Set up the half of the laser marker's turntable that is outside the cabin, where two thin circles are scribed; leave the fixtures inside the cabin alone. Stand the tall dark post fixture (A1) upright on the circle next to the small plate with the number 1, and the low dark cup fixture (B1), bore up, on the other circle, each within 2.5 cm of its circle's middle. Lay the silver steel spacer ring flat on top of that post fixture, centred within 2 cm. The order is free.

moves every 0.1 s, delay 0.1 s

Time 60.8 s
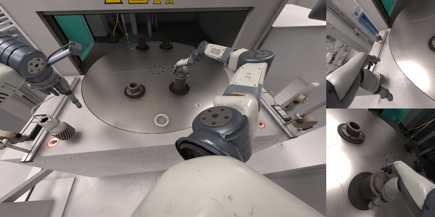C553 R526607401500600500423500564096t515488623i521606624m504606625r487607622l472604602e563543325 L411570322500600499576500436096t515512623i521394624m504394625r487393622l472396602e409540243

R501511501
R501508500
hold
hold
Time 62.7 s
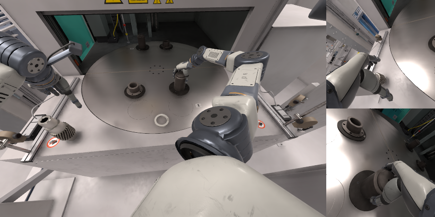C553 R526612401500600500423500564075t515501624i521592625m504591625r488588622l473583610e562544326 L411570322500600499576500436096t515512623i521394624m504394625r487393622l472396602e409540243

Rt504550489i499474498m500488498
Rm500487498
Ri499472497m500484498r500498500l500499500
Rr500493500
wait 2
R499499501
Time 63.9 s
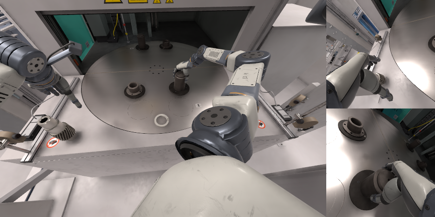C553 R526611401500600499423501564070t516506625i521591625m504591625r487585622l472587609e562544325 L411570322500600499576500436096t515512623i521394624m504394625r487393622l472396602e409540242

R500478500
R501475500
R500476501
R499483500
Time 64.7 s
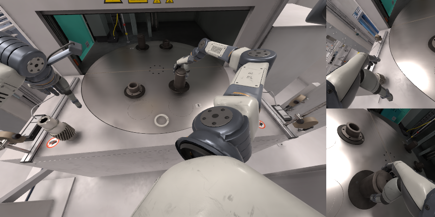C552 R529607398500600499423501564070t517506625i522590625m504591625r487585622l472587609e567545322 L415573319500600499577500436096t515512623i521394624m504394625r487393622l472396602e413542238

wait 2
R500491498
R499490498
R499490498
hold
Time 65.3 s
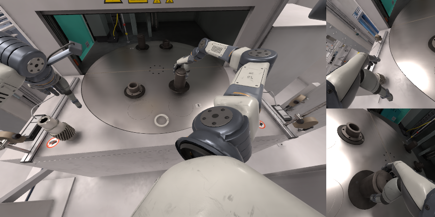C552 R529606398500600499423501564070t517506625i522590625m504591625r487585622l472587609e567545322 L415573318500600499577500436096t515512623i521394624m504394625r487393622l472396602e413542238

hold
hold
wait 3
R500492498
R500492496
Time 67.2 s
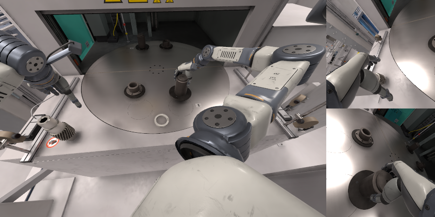C553 R526602382500600499423501564070t517506625i522590625m504591625r487585622l472587609e575534312 L411570322500600499576500436096t515512623i521394624m504394625r487393622l472396602e409539242

R500492477
R501492476
R500491477
R500492479
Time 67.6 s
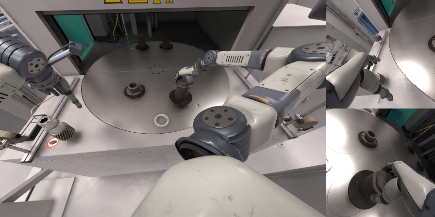C553 R526602372500600500424500564070t517506625i522590625m504591625r487585622l472587609e579530306 L411571322500600499576500436096t515512623i521394624m504394625r487393622l472396602e409539242

R500492481
R500493499
hold
hold
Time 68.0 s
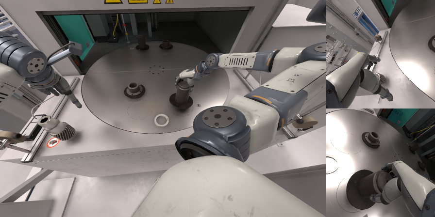C553 R526602368500600499424500564070t517506625i522590625m504591625r487585622l472587609e580528303 L411570322500600499576500436096t515512623i521394624m504394625r487393622l472396602e409539242

hold
hold
hold
R500492499
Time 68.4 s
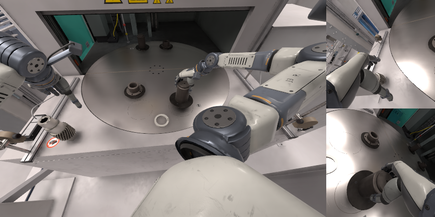C553 R526602369500600499423500564070t517506625i522590625m504591625r487585621l472587609e580529303 L411570322500600499576500436096t515512623i521394624m504394625r487393622l472396602e409539242

R500492499501498500500
R500491498501496500500
R499492498500495500500
R498492499500494500500
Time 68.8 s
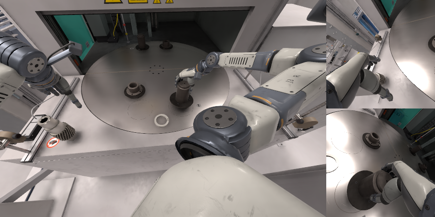C553 R526602368500600500421500561070t517506625i522590625m504591625r487585621l472587609e580529303 L411570322500600499576500436096t515512623i521394624m504394625r487393622l472396602e409539242

R498493498500492500500
R499492497501491500500
R499493496501490500500
R498493495500489501500
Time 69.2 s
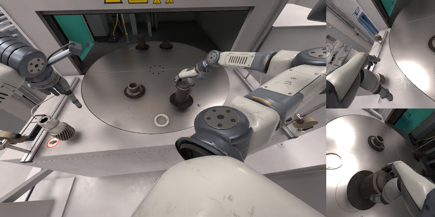C553 R526602368500600500414500551070t517506625i522590625m504591625r487585621l472587609e580532303 L411571322500600499576500436096t515512623i521394624m504394625r487393622l472396602e409539242

R498493495500489500500
R499492494500489500500
R500492493500488500500
R499492494500487500500
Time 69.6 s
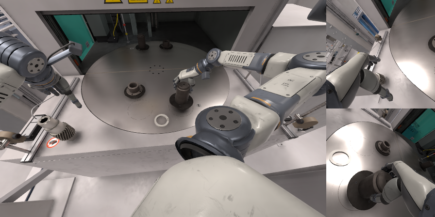C553 R525602366500600500406500535070t517506625i522590625m504591625r487585621l472587609e580534304 L411571322500600499576500436096t515512623i521394624m504394625r487393622l472396602e409539242

R498492495500488500500
R499493495501488500500
R499493494501488500500
R499493494500489500500
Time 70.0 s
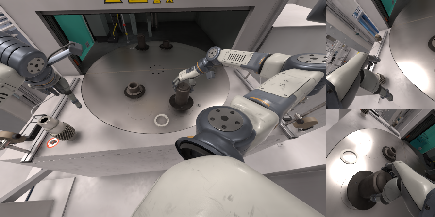C553 R525602364500600500401500517070t517506625i522590625m504591625r487585621l472587609e580536306 L411571322500600499576500436096t515512623i521394624m504394625r487393622l472396602e409539242

R499493494500490500500
R499494495500490501500
R500494495500491501500
R500496496500492500500
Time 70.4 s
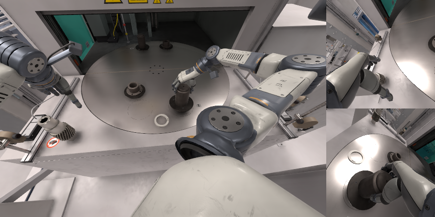C553 R525602362500600500400500501070t517506625i522590625m504591625r487585621l472587609e579537308 L411571322500600499576500436096t515512623i521394624m504394625r487393622l472396602e409539242

R499497496500494500500
R499497497500496500500
R500497498500497500500
R500499499
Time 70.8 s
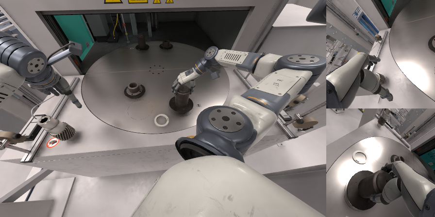C553 R525604361500600500400500493070t517506625i522590625m504591625r487585621l472587609e578538309 L411571322500600499576500436096t515512623i521394624m504394625r487393622l472396602e409539242

R499500499
R499499499
R499499498
R500498498
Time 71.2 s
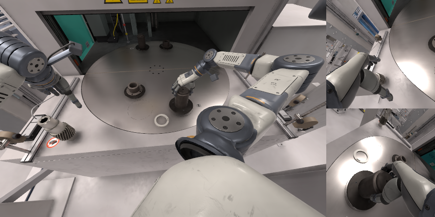C553 R524607361500600500400500492070t517506625i522590625m504591625r487585621l472587609e577538310 L411571322500600499576500436096t515512623i521394624m504394625r487393622l472396602e409539242

R500497499
R500497500
R500498500
hold
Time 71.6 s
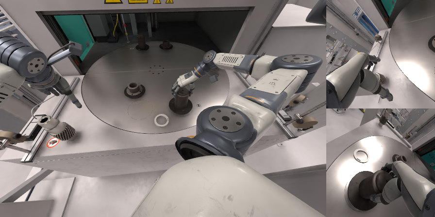C553 R524608361499600500400499492070t517506625i522590625m504591625r487585621l472587609e577539311 L411570322500600499576500436096t515512623i521394624m504394625r487393622l472396602e409539242

R500497499
R500497499500500499500
hold
hold
R500502500t500525498i499487500m500493500r500498500
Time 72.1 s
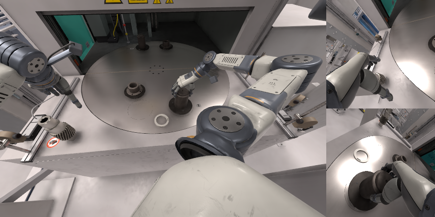C553 R524608361499600500400499492070t517506625i522590625m504591625r487584621l472587609e577539311 L411570322500600499576500436096t515512623i521394624m504394625r487393622l472396602e409539242

Rt500501500i500500501m500499500r500499500
Rt500498500i500502500m500502500r500502500l500502500
Rt500497500i500504500m500504500r500505500l500505499
Rt499488499i500510500m500511500r500513500l500509497
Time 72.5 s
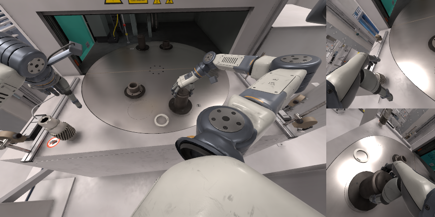C553 R524609362499600500400499492074t518503625i522591626m504592625r487585621l472587609e577539311 L411570322500600499576500436096t515512623i521394624m504394625r487393622l472396602e409539243

Rt498479496i499511500m500514500r501517500l500514494
Rt498486497i499510498m500510500
Rt499495499r501507500l500508496
Rt499502501i500503499r500505500
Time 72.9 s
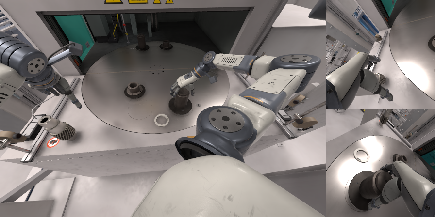C553 R524609362500600500400500492096t516485622i521603625m504606625r487602621l472602604e577539311 L411571322500600499576500436096t515512623i521394624m504394625r487393622l472396602e409539243

hold
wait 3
Rt500501500
R500500500
hold
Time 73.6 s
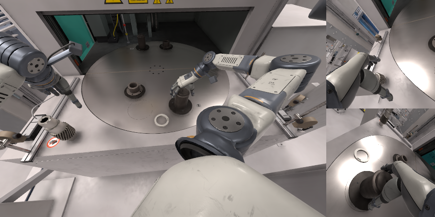C553 R524609361500600500400500492096t515487623i521605624m504606625r487607621l472605602e577539311 L411570322500600499576500436096t515512623i521394624m504394625r487393622l472396602e409539243

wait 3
R500501501
hold
hold
R500500500
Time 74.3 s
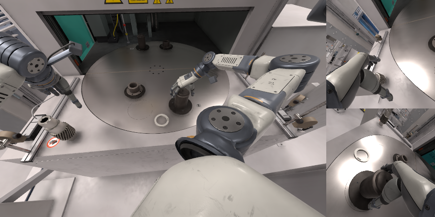C553 R524609362500600500400500492096t515488623i521605624m504606625r487607621l472605602e576539312 L411570322500600499576500436096t515512623i521394624m504394625r487393622l472396602e409539243

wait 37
R500499500
R500496500
R501492500
R501489500
R500485499
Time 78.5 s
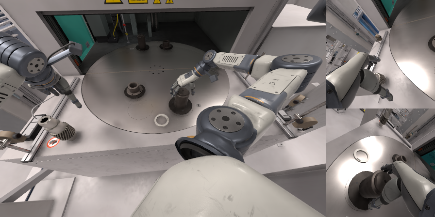C553 R525607362500600500400500492096t515488623i521605624m504606625r487607621l472605602e577539311 L411570322500600499576500436096t515512623i521394624m504394625r487393622l472396602e409539243

R499482499
R499479498
R499477497
R495477494
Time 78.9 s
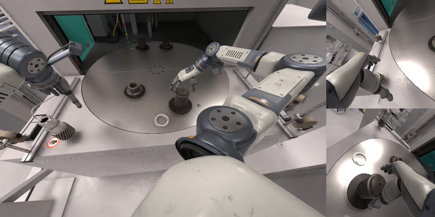C553 R524598361500600500400500492096t515488623i521605624m504606625r487607621l472605602e578537309 L411570322500600499576500436096t515512623i521394624m504394625r487393622l472396602e409539243

R490480491
R484488486
R479495480500500501500
R476498478
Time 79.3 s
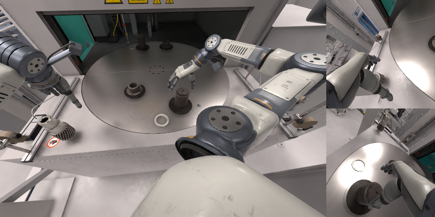C553 R519591356500600500400500492096t515488623i521605624m504606625r487607621l472605602e579536307 L411570322500600499576500436096t515512623i521394624m504394625r487393622l472396602e409539243

R476500477
R475500477
R475500477
R474503477e499503503
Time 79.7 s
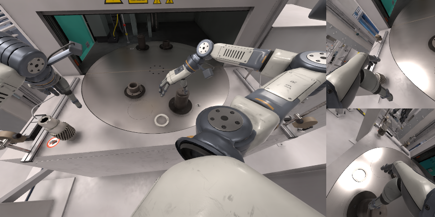C553 R508591346500600500400500492096t515488623i521605624m504606625r487607621l472605602e580535305 L411570322500600499576500436096t515512623i521394624m504394625r487393622l472396602e409539243

R475506478e496502506
R477512481e495500508
R480518483
R485522487
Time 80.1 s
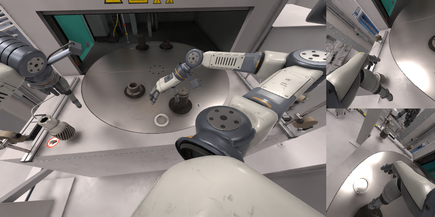C553 R497595337500600500400500492096t515488623i521605624m504606625r487607621l472605602e579535308 L411570322500600499576500436096t515512623i521394624m504394625r487393622l472396602e409539243

R491526491
R495529495
R498529499500499501500
R500527501
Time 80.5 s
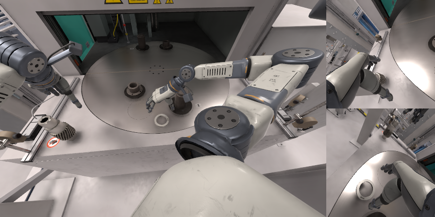C553 R494607334499600500400499492096t515488623i521605624m504606625r487607621l472605602e576536312 L411570322500600499576500436096t515512623i521394624m504394625r487393622l472396602e409539243

R501525501
R501521501
R501518501
R500515500
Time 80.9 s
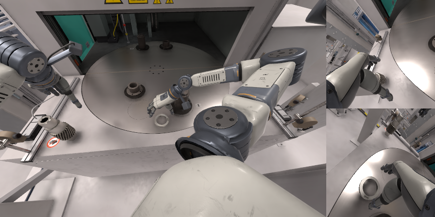C553 R494617334499600500400499491096t515488623i521605624m504606625r487607621l472605602e573538316 L411570322500600499576500436096t515512623i521394624m504394625r487393622l472396602e409539243

R501513499
R501509500
R501505500
R500502500
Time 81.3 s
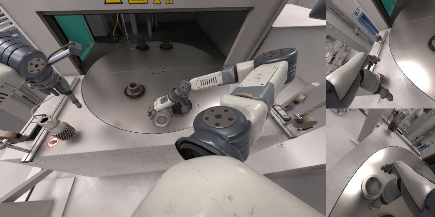C553 R494622334499600500400499491096t515488623i521605624m504606625r487607621l472605602e571539318 L411570322500600499576500436096t515512623i521394624m504394625r487393622l472396602e409539243

hold
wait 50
Rr500495501l500499500
Ri501500500m501500500r500469499l501485506
Ri502500500m502500500r501439476l504454502
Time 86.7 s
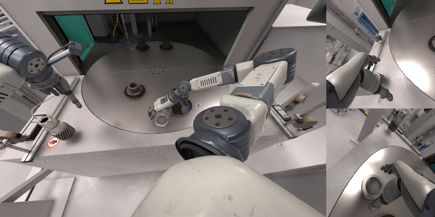C553 R494623334499600500400499491096t515488623i521605624m504606625r487606622l472604602e571539318 L411570322500600499576500436096t515512623i521394624m504394625r487393622l472396602e409539243

Rm502500500r502444455l507438477
Rr498470451l505454454
Rr500492472l502482461
Rr501499488l500500480
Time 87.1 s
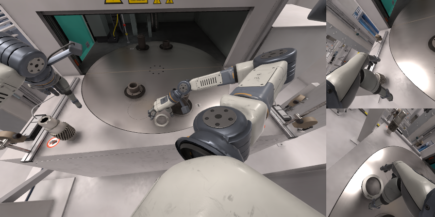C553 R494623334499600500400499491096t515488623i523604625m506606625r488541580l479539582e571539318 L411570322500600499576500436096t515512623i521394624m504394625r487393622l472396602e409539243

Rr501500495l500501494
Rl501500496
Rl501500498
Rr500500499
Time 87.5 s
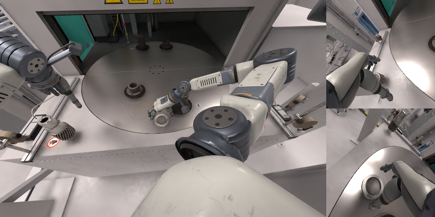C553 R494623334499600500400499491096t515488623i523604625m506606625r490540567l479539561e571539318 L411570322500600499576500436096t515512623i521394624m504394625r487393622l472396602e409539243

hold
R500502500
R500504500
R500507500
R500510500
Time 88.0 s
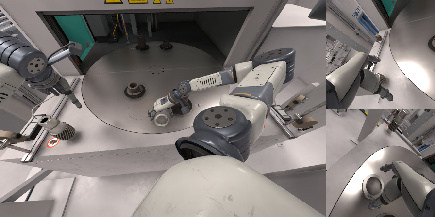C553 R494624334499600500400499491096t515488623i523604625m506606625r490540566l479539560e571539318 L411570322500600499576500436096t515512623i521394624m504394625r487393622l472396602e409539243

R500511499
R500511499
R500511500
R500510500
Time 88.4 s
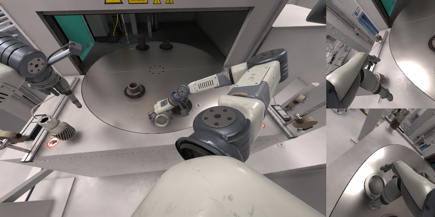C553 R494629334499600500400499491096t515488623i523604625m506606625r490540566l479539560e569540320 L411570322500600499576500436096t515512623i521394624m504394625r487393622l472396602e409539243

R500507500
R500504500
hold
hold
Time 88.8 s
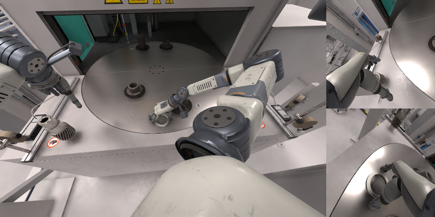C553 R494631334499600500400499491096t515488623i523604625m506606625r490540566l479539560e568542321 L411570322500600499576500436096t515512623i521394624m504394625r487393622l472396602e409539243

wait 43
Rt500504501i500498500m500498500
Rt500511502i500496501m500495500
Ri501497500
Rm500495500
Rt500505500m500495500
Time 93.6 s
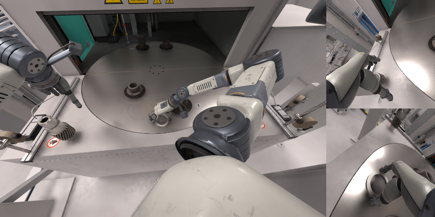C553 R494631334499600500400499491088t515496624i523597627m506602625r490540566l479539560e568542321 L411570322500600499576500436096t515512623i521394624m504394625r487393622l472396602e409539243

Rt500499500i500503498m500495500
Ri500508498m500495500
R500501500m500495500
Rm500495500
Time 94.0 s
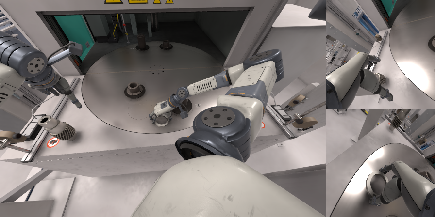C553 R494631334499600500400499491085t515497624i523597627m506596625r490540566l479539560e568542321 L411570322500600499576500436096t515512623i521394624m504394625r487393622l472396602e409539243

Rm500495500
Rm500495500
Rt500504501i500498501m500498500l500500499
Rt500510501i500496501m500496500r500500497l500500497
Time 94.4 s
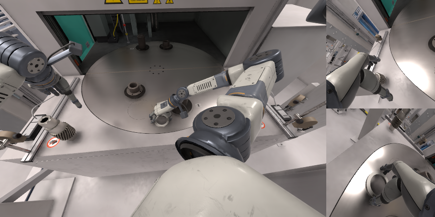C553 R494631334498600500400498491087t515496625i524603625m506592625r490540566l479539560e568542321 L411570322500600499576500436096t515512623i521394624m504394625r487393622l472396602e409539243

Rt500516501i500493502m500494500
Rm500493500r500500497l501500497
Ri500496501m500491500r500500497l501501497
Rt500512501
